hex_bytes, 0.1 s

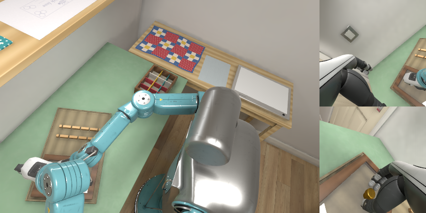R -212 919 242, 0 100 0, -100 0 -8, 33, tips 15 24 124, 21 71 125, 4 72 125. L -190 623 154, 0 100 0, 94 0 -34, 96, tips 15 12 123, 21 -106 124, 4 -106 125. Base. Camera 1779, 16 81 56, 98 -19 0

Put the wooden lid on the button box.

800800800800800800B368018218017FE7E08008007E1800800800800800800800000800800800800800800800800800800800800
